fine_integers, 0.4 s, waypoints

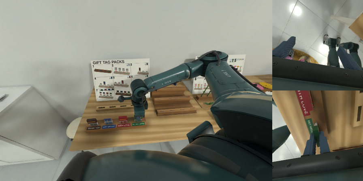R 347 -182 86, 0 0 -100, 92 -38 0, 11. L 352 378 213, 0 0 -100, 0 -100 0, 110. Base. Head -28 42. Camera 103 -39 536, 65 -35 -67, -47 -88 0
34665,-18205,8580,26108,17404,2,1092,35162,37819,21259,31390,5,33,11000,0,0,0,-4903,7343

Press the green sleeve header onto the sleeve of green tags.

34656,-18210,9192,26109,17413,29,0,35172,37817,21287,31390,4,34,11000,-9,-5,-1,-4897,7344
